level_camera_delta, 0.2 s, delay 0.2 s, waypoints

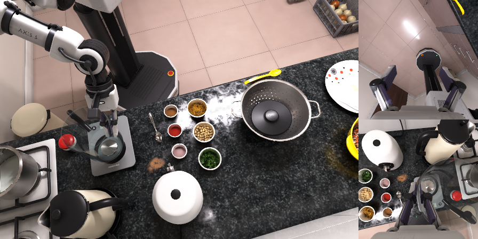R -239 609 231, -3 86 -52, -99 -10 -12, 7. L 216 442 901, 0 100 0, -50 0 -87, 96. Camera 872, -7 92 39, 100 7 0

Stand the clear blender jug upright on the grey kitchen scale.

R470558514501511503493 L500500501500500500500
